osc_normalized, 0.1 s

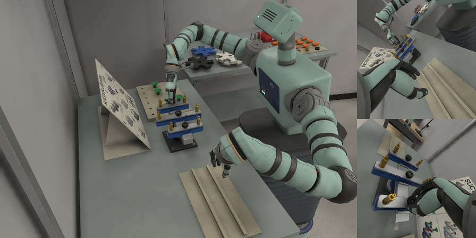R 521 -77 131, 0 -1 -100, 49 87 -1, 18, tips 11 22 104, 18 54 105, 3 52 105. L 442 356 139, 0 0 -100, -13 99 0, 36, tips 13 -15 104, 18 -64 105, 3 -63 105. Base. Camera 656 911 750, -13 -80 -58, -98 18 -3

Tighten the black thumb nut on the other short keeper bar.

[-0.002, -0.001, -0.001, 0.007, 0.002, -0.224, 0.91, 0.000, 0.000, 0.000, 0.000, 0.000, 0.000, 0.000, 0.000, 0.000, 0.000, 0.000, 0.000, 0.000, 0.000, 0.000, 0.11, 0.000, 0.000, 0.000, 0.000, 0.000, 0.000, 0.000, 0.000, 0.000, 0.000, 0.000, 0.000]
